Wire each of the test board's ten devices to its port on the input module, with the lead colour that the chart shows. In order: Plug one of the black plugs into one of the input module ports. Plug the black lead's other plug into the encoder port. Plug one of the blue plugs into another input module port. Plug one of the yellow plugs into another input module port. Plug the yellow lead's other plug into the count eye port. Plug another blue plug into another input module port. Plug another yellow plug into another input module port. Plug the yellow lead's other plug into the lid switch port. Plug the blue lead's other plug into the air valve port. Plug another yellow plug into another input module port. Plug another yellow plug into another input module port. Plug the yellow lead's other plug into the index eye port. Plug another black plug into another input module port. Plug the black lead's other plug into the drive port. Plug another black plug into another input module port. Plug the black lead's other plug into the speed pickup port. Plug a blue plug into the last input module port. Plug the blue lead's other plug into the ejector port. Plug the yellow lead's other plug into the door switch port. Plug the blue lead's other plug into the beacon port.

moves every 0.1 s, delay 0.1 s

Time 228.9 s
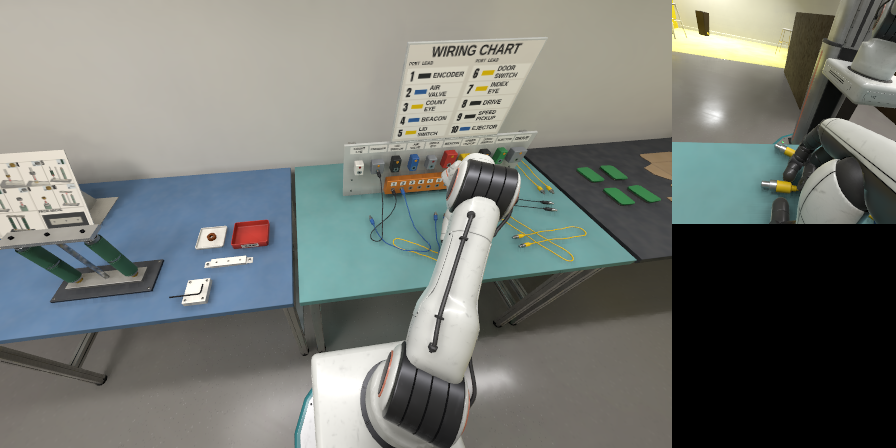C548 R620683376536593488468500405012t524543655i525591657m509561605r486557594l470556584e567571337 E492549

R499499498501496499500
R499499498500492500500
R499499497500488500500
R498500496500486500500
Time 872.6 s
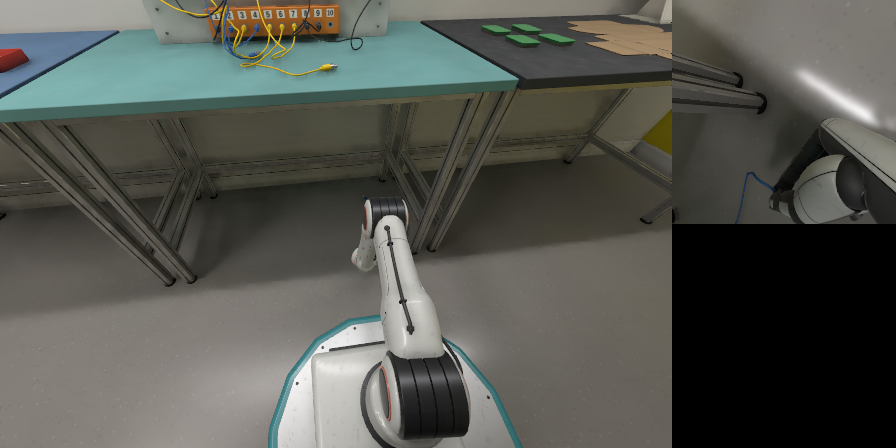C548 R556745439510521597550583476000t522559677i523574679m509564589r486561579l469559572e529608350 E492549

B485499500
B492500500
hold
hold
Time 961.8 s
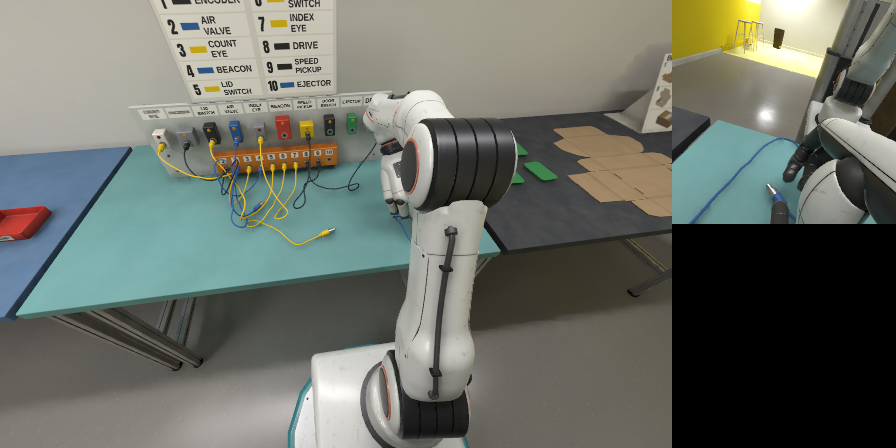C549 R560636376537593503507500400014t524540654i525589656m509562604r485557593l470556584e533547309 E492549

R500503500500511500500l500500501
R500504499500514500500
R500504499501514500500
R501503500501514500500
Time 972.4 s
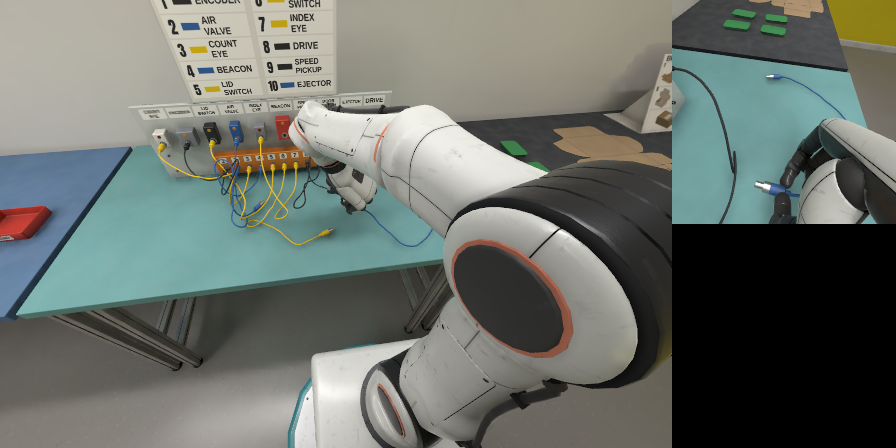C549 R504630387471587539593535492000t524550655i526579657m509564589r485561579l469559572e533536270 E492549

R488508539499496502500
R491510544498499501500
R493509544498500501500
R494509543499500501500
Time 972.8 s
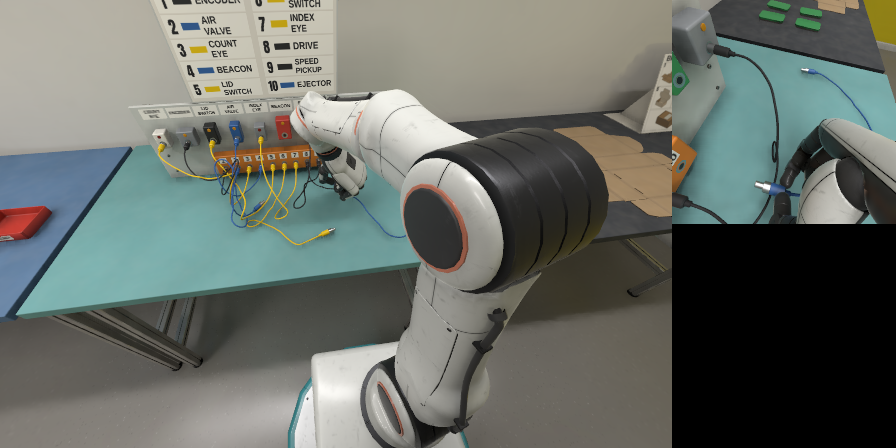C549 R497633405465588533593537500000t524550655i526579657m509564589r485561579l469559572e525539290 E492549

R495508540500500500500
R497504532
R498500523
R500498514
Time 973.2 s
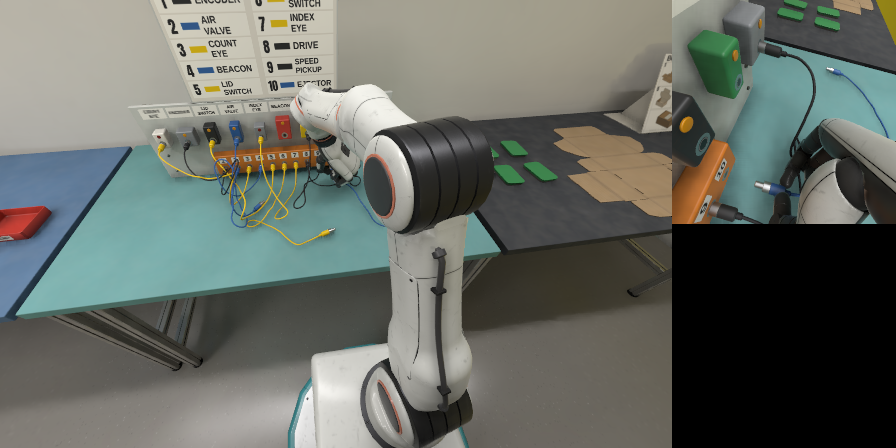C549 R494636421465588531593537500000t524550655i526579657m509564589r485561579l469559572e521545303 E492549

R501498509
R501498506
R500498505
R500499503
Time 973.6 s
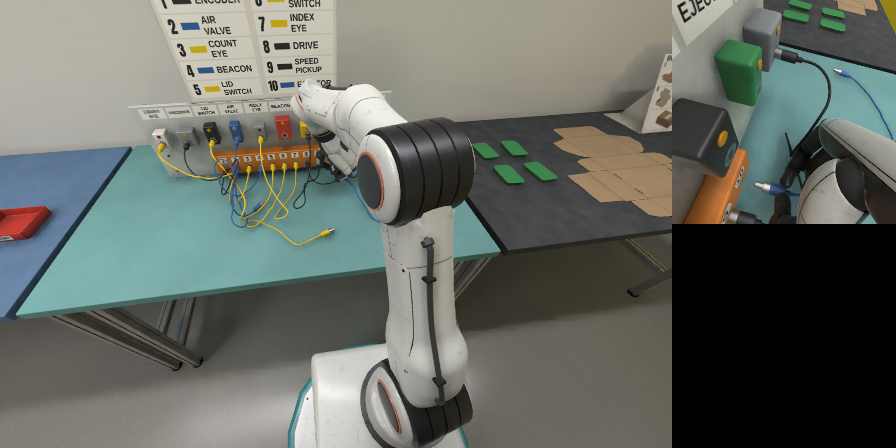C549 R494636425465588532593537500000t524550655i526579657m509564589r485561579l469559572e520546305 E492549

R501500502
hold
hold
hold
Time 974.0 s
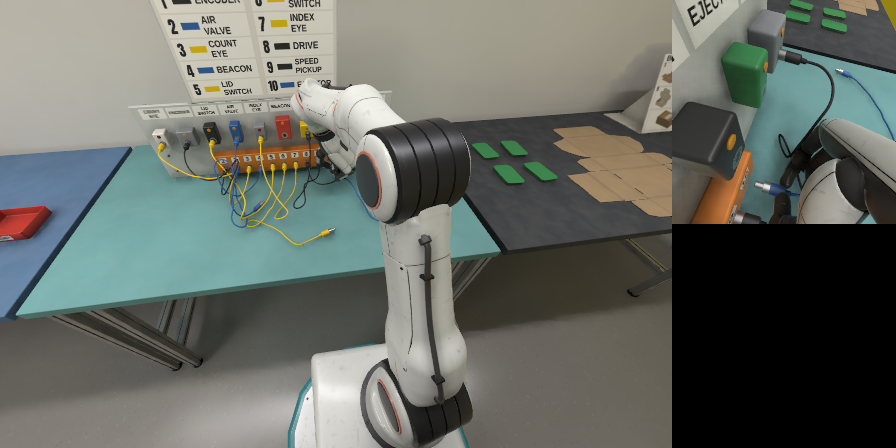C549 R494636426465588532593537500000t524550655i526579657m509564589r485561579l469559572e520547306 E492549

hold
R501499500
R501498501500498500500
R500498502501497501500
R501498503501497501500
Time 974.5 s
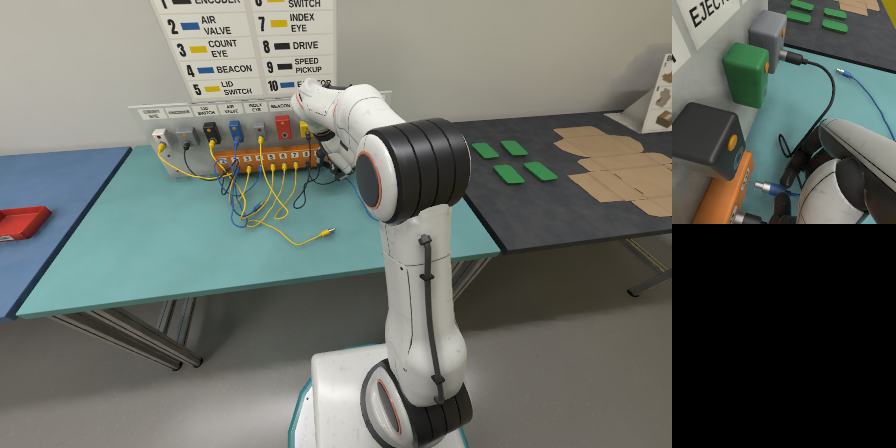C549 R494636427464588532593537502000t524550655i526579657m509564589r485561579l469559572e520547306 E492549

R501498502
R501498502
R501499502
R501500502
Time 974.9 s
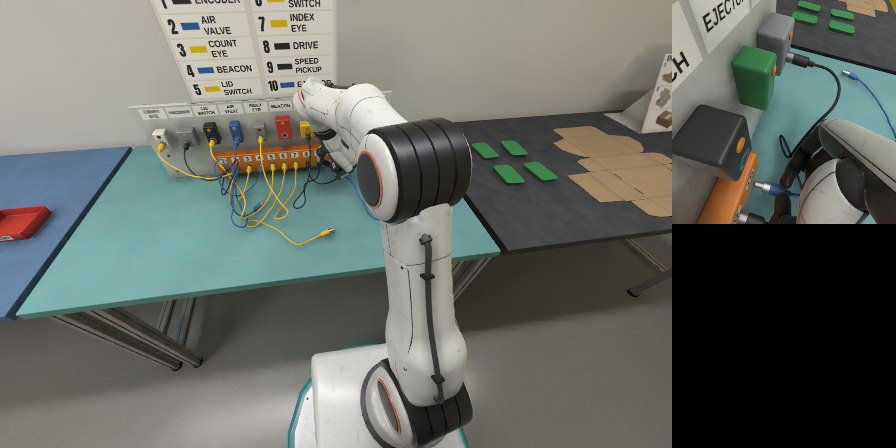C549 R494635428463587532592538504000t524550655i526579657m509564589r485561579l469559572e520547306 E492549

hold
R500499500
hold
R500499500
R500499500
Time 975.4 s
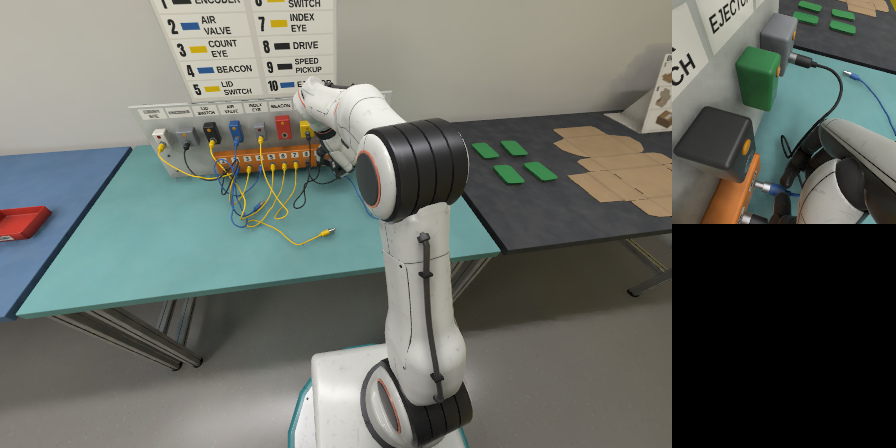C549 R494635429463587532592538503000t524550655i526579657m509564589r485561579l469559572e520547307 E492549

R500499500
R500499500
R501499501
R501499501
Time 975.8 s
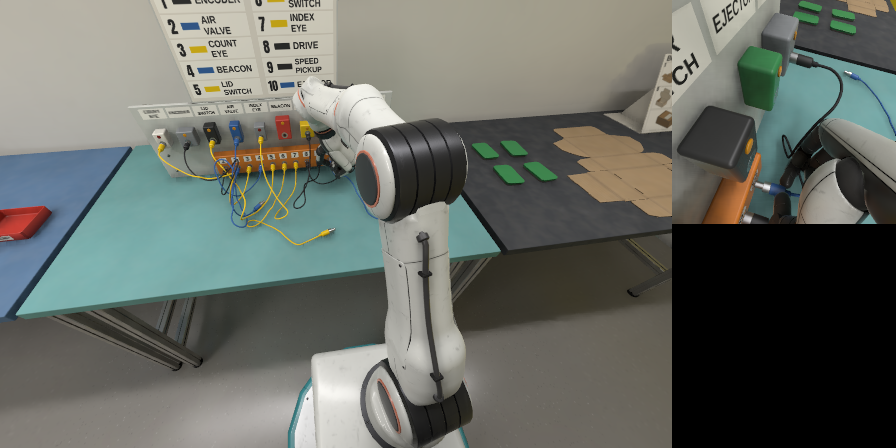C549 R493635429463587532592538503000t524550655i526579657m509564589r485561579l469559572e520548307 E492549

R501499499
hold
hold
hold
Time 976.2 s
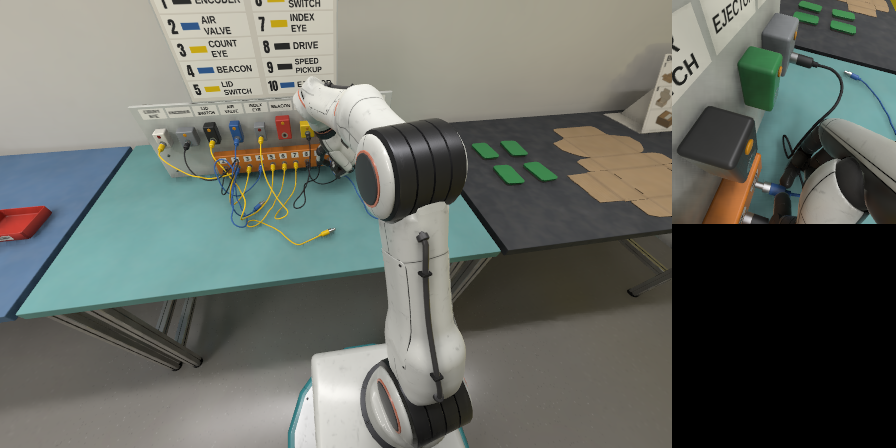C549 R493635429463587532592538504000t524550655i526579657m509564589r485561579l469559572e520548307 E492549

hold
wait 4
R501500500
hold
hold
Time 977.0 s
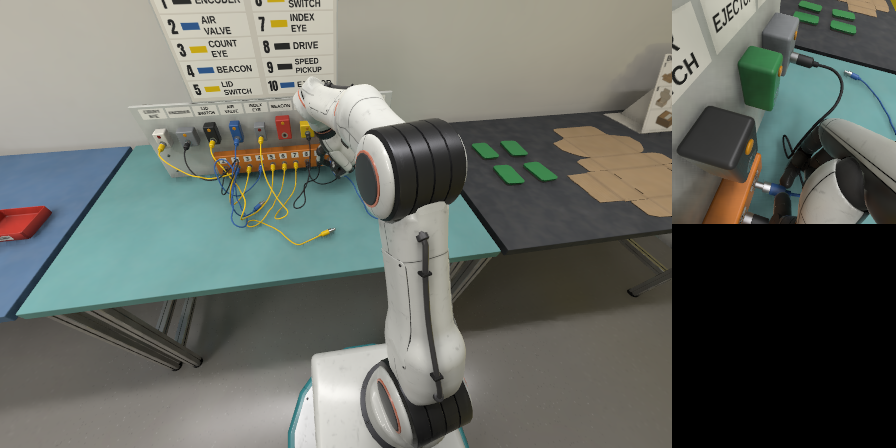C549 R493636429463587532592538503000t524550655i526579657m509564589r485561579l469559572e520548307 E492549

R501499501
hold
R501499499
hold
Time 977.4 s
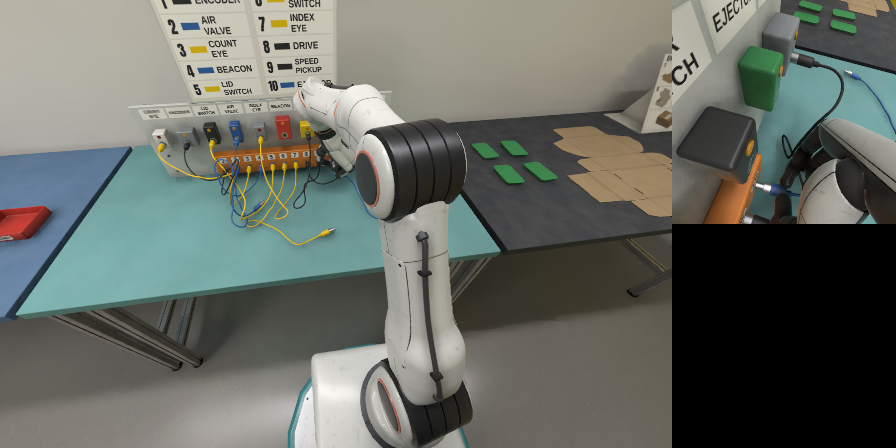C549 R494636429463587532592538503000t523550655i526579657m509564589r485561579l469559572e520548308 E492549

hold
hold
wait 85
R501499499
R501499498
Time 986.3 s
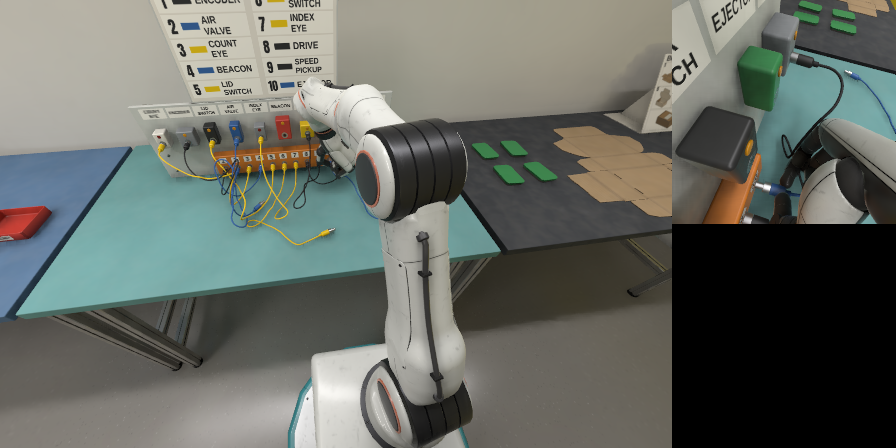C549 R494636429463587532592538504000t524550655i526579657m509564589r485561579l469559572e520548307 E492549

R500500498
hold
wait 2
R502499500
R502500501
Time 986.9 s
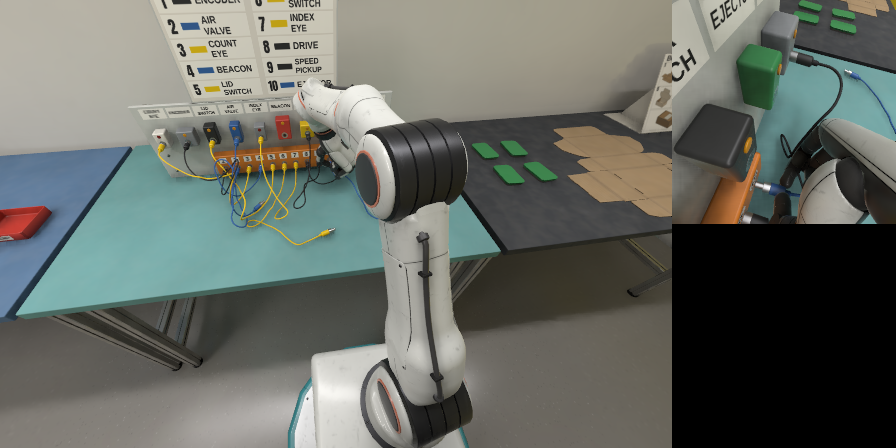C549 R493636429463587532592538504000t524550655i526579657m509564589r485561579l469559572e520548307 E492549

R501500501
R500499500
R500498500
R500498501
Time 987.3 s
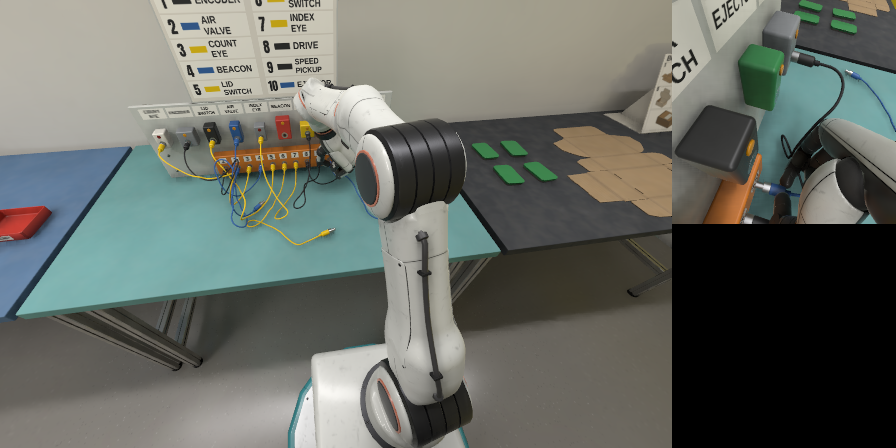C549 R494636429463587532592538503000t524550655i526579657m509564589r485561579l469559572e520548308 E492549

R500499501
R501499501
R501499501
R501499502
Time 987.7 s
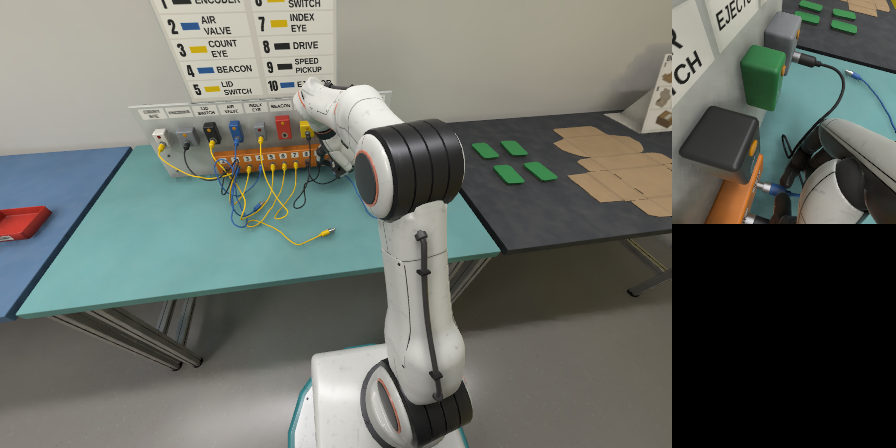C549 R494636430463587532592538503000t524550655i526579657m509564589r485561579l469559572e520548308 E492549

hold
R501499498
hold
hold
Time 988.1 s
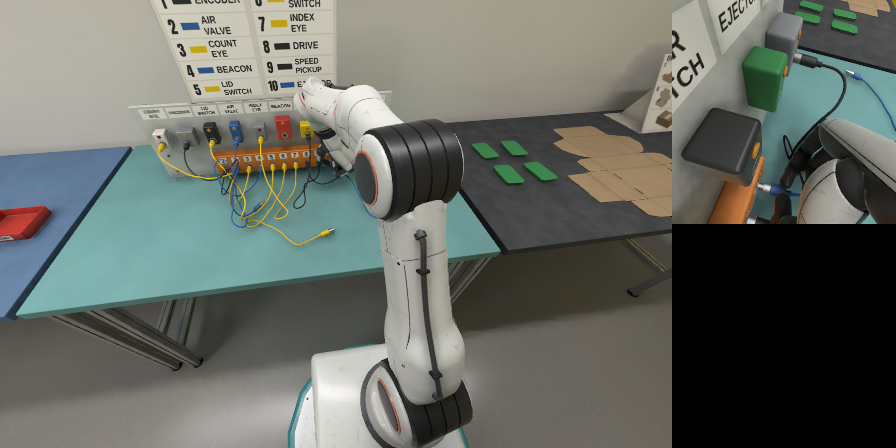C549 R494636430463587532592538504000t524550655i526579657m509564589r485561579l469559572e520548308 E492549

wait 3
R501499499
R501499500
R500498500
R500499500
R500499501
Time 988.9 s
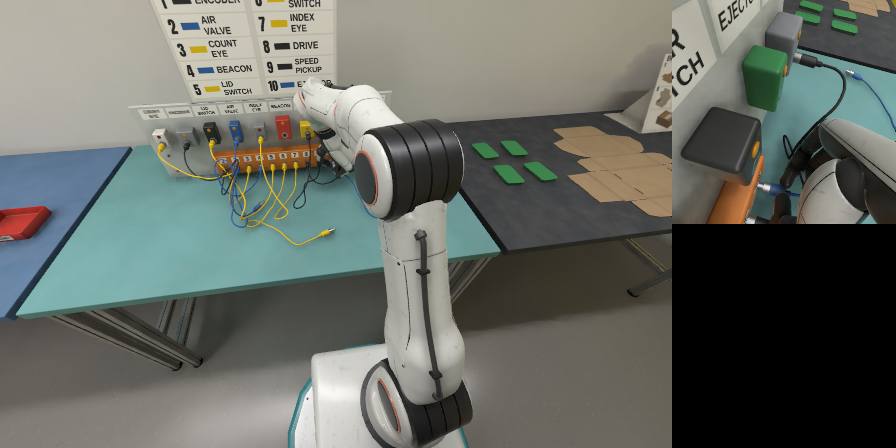C549 R493636430463587532592538503000t524550655i526579657m509564589r485561579l469559572e520548308 E492549

R501499501
R501498501
hold
hold
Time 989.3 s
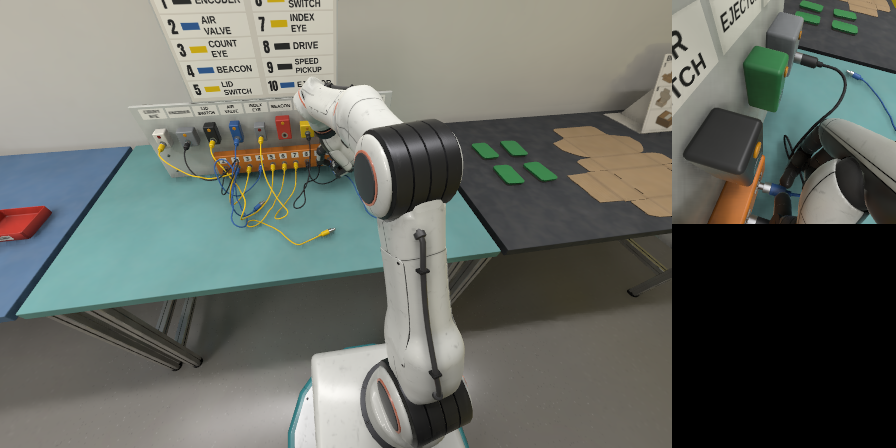C549 R493636431463587532592538503000t524550655i526579657m509564589r485561579l469559572e520549309 E492549

hold
hold
hold
R501499499
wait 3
Rm500499500
R500499500t501506497i501495496m500498505r500498503l501498503
Rt501500499i500503499m500497510r500498505l501498504
Rt501496500i499507500m499498514r500497512l501498508
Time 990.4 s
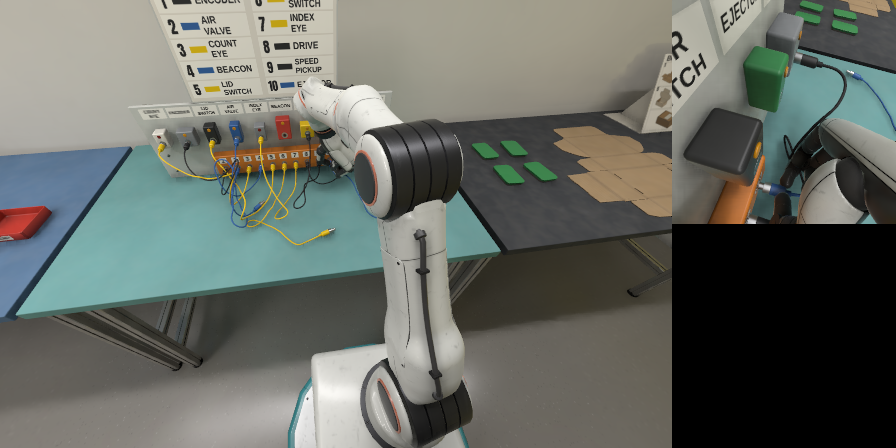C549 R493636431463587532592538503000t524550654i526580657m509563592r485560581l469558574e520548309 E492549

Ri499507500m499500509r500498510l501498506
Rt500496501i499506500m500501506l500499503
Rt500499500r500500503l500500502
Rm500500502r500500502l500500502
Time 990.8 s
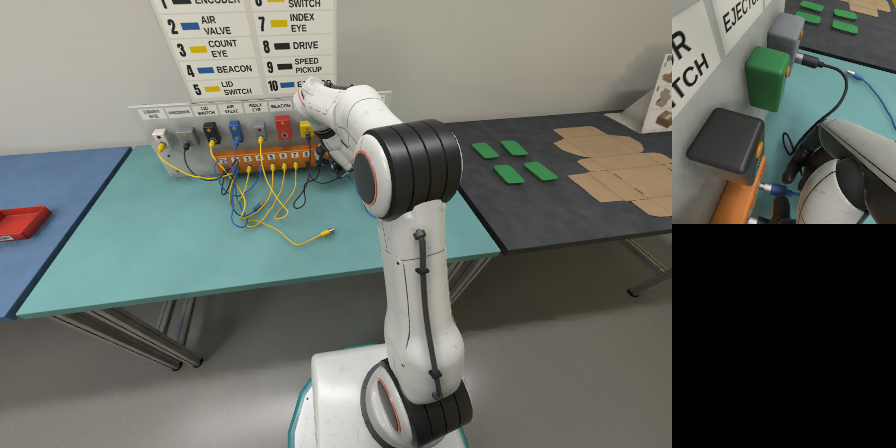C549 R493636431463587532592538504008t524546655i525588657m509562604r486557592l469556581e519549309 E492549

Rl501500502
Rl501500502
R501499500501499500500l501500502
R500500500502498500500i500499500
R499500500503497500500
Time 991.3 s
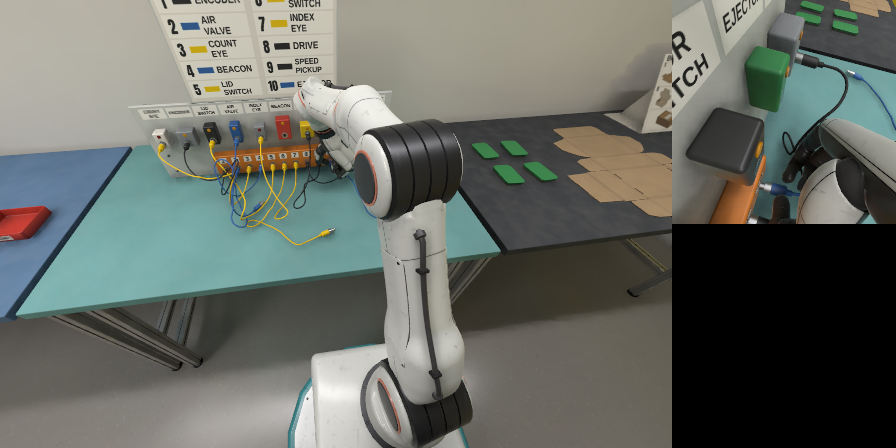C549 R493636431463587532592538504008t524546654i525589657m509562605r486557594l470556583e520548309 E492549

R499500501503496500500
R499501501503497500500i500499500
hold
Ri500499500
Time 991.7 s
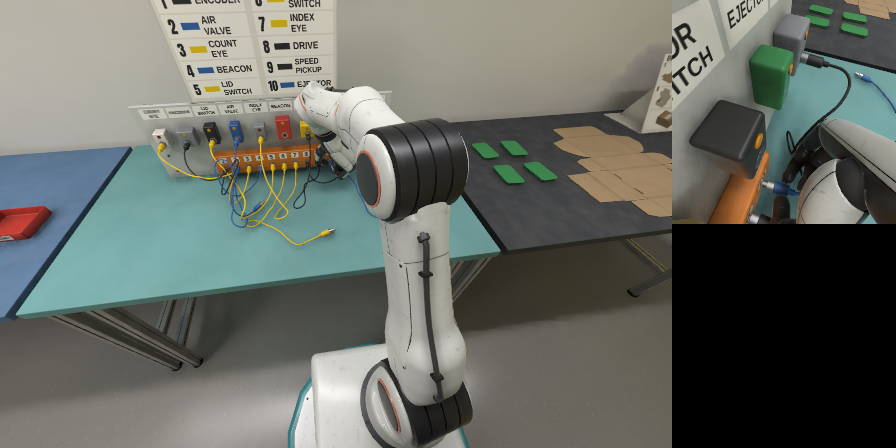C549 R492637432461586534592537511007t524546654i525588657m509562605r486557594l470556584e520547307 E492549

hold
hold
Rt500503500i501496500
Rt500504500i501495500
Rt500504500i501495500
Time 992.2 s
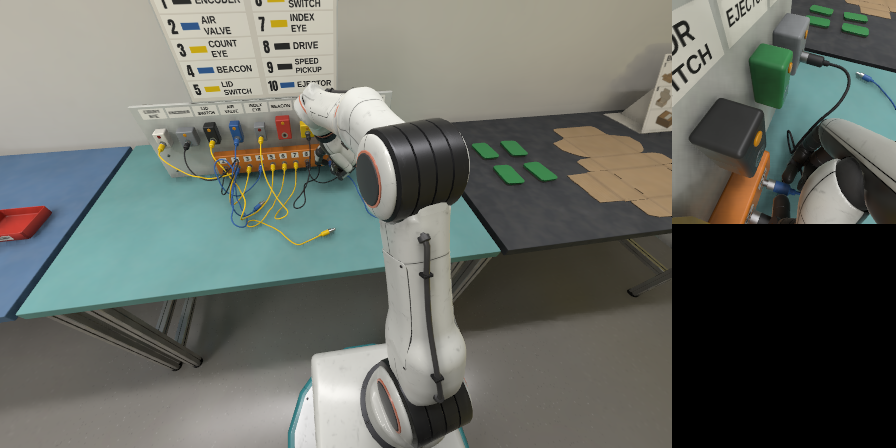C549 R492637432461586534592537511003t524549654i526585657m509562605r486557594l470556584e520547307 E492549

Rt500503500i500495500
Rt500499500i500498499
Rt501506497i501492496m500500498r500500497l500500498
Rt502514493i503485492m500500495r500500496l500500496
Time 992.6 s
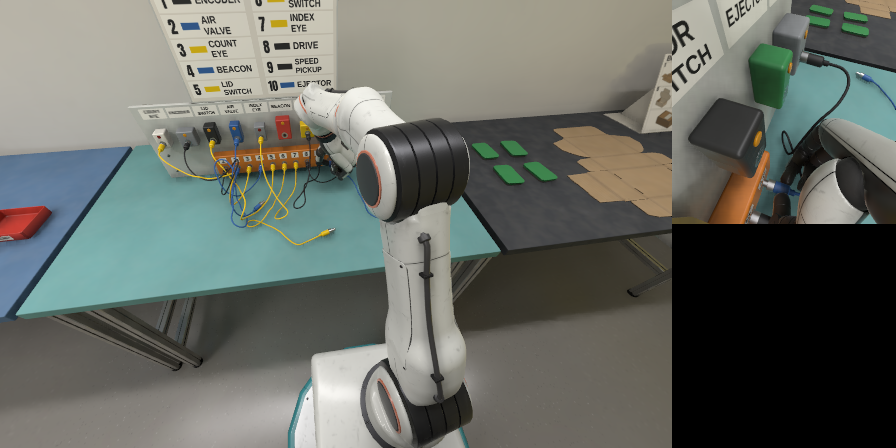C549 R492637432461586534592537510002t524549655i526583657m509562605r486557594l470556584e520547307 E492549

Rt502518491i503482490r500500496l501501496
Rt502517492m500500495r500500496l501501496
Rm500500496r500500496l501501497
Ri503484491m500500496r500501496l500501497
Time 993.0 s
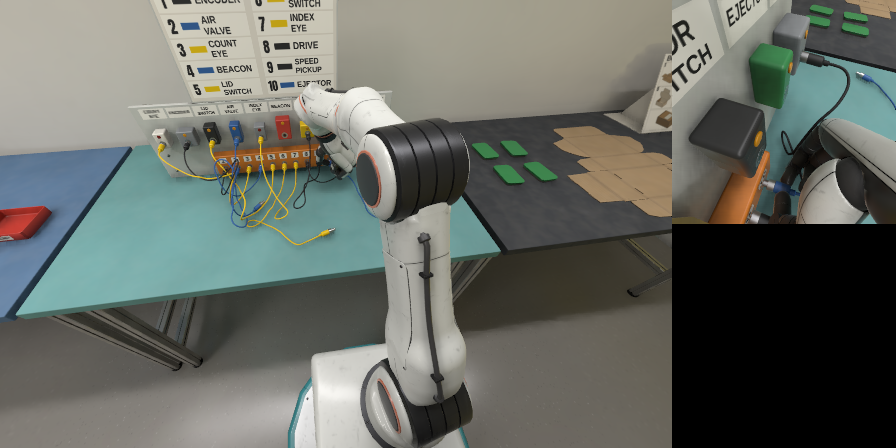C549 R492637432461586534592537510000t525551654i526581656m509562598r486557588l470557578e520547307 E492549

Rm500500496r500501496l500501497
Rm500500496r500501496l500501497
Rm500500496r500501496l500501497
Rm500501496r500501496l500501497
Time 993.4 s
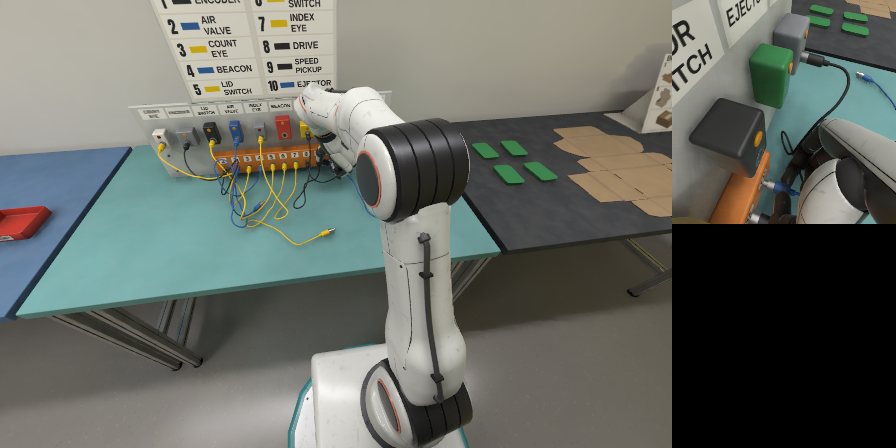C549 R492637432461586534592537510000t525551654i526581656m509562593r486558583l469558575e520547307 E492549

hold
Rm500502498r500502498
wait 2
R501499500
R501499501
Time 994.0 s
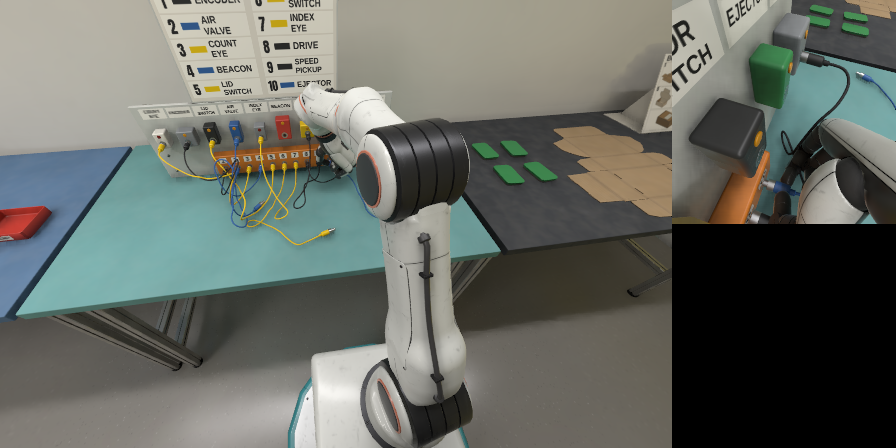C549 R492637432461586534592537510000t525551654i526581656m509564590r486560580l469559573e520547307 E492549

R501498502
R501498503
hold
R500498503
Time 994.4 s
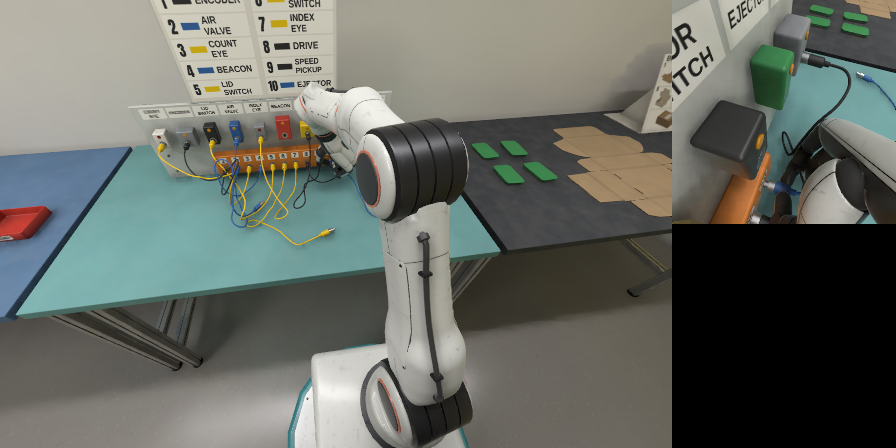C549 R493637432461586534592537510000t524551654i526581656m509564590r486560580l469559573e520548307 E492549

R499497504
R499497505
hold
R500498505
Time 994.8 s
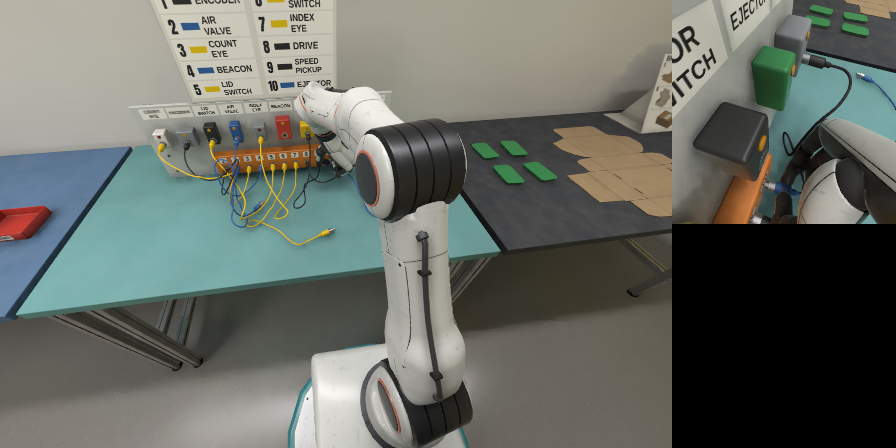C549 R493637433462586534592537510000t523552653i526581656m509564590r486560580l469559573e520548308 E492549

R500498506
R499498507
R499498507
R499498507
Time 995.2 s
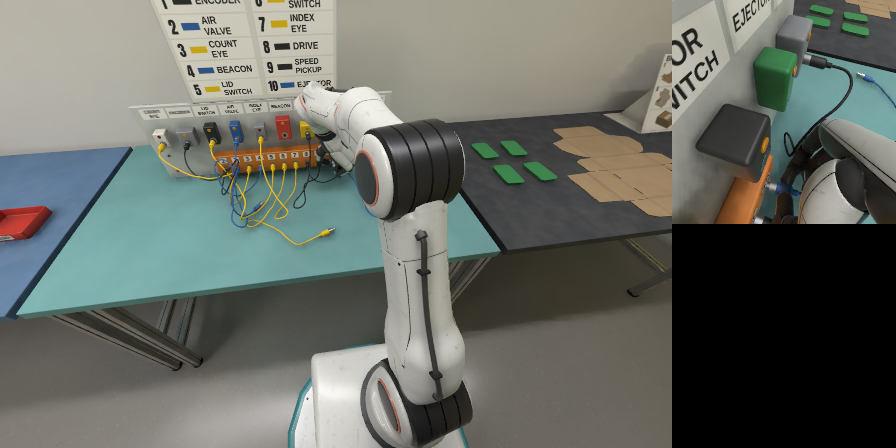C548 R495637432462586535592537509000t521552653i526581656m509564590r486560580l469559573e521548306 E492549

R499498507
R499498508
hold
hold
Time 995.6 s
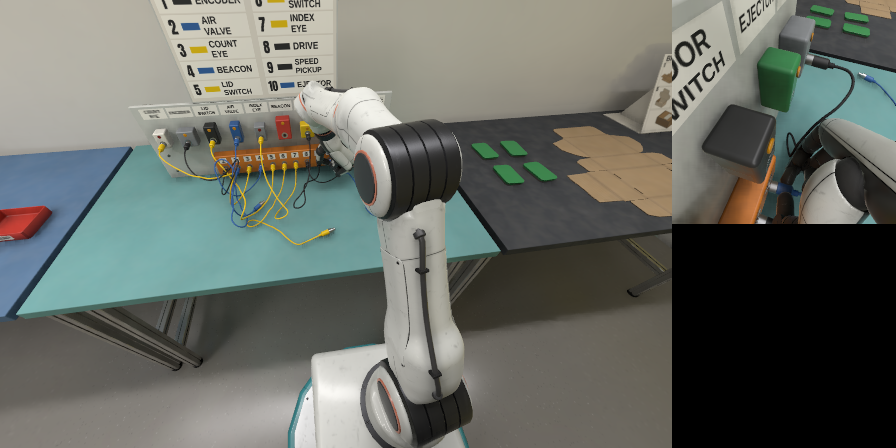C548 R495637433462586535592537509000t521552653i526581656m509564590r486560580l469559573e521549307 E492549

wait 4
R500498503
R500498501
R501498500
R501498499
